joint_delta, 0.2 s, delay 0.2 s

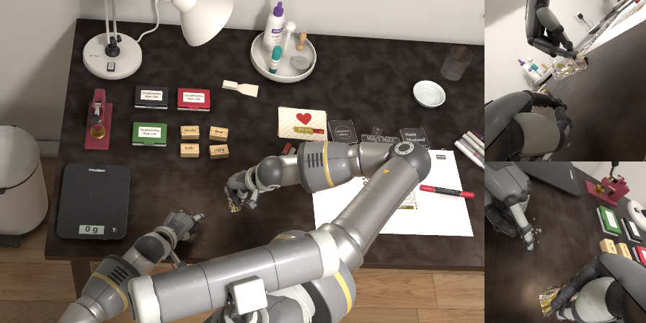R joints 36 98 -42 128 56 -41 45, 477 -369 828, -19 -3 -98, 98 10 -19, 0, tips 8 38 105, 18 42 105, 5 38 53, -9 36 47, -18 35 43. L joints 78 8 -91 88 48 -25 10, 524 -242 767, 5 -37 -93, -21 90 -38, 0, tips 27 -65 80, 24 -92 102, 5 -33 54, -8 -32 50, -18 -32 46. Torso joints 168. Camera -20 426 2360, 31 -48 -82, -72 -68 12

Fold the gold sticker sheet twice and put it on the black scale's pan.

R593530307532060634861500t506513495i499489495m500500500r500500500l501499500 L500500500500500500500500t500500500i500501500m499500500r500500500l500501501
